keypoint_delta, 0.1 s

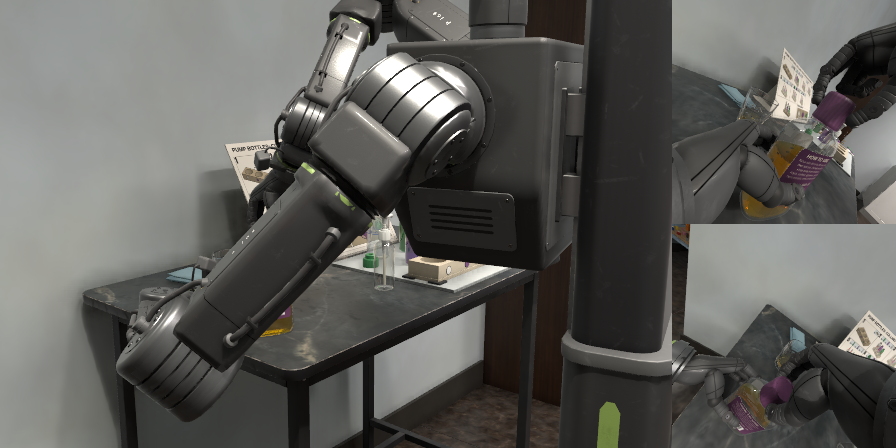R -109 242 1064, -1 100 -5, -61 3 79, 29, tips 13 18 105, 20 60 106, 6 60 106, -8 34 55, -18 33 50. L -112 336 1060, 90 22 37, 37 3 -93, 38, tips 12 -13 105, 18 -64 105, 3 -63 106, -11 -62 102, -23 -60 92. Base. Camera 397, 0 20 98, 100 1 0

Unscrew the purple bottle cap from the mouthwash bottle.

R497499503493501510513501483t502522492i499489497m500490496r500500499l500500499 L500500500494499514505500486t507446469i498529490m501521492r501508498l500502500
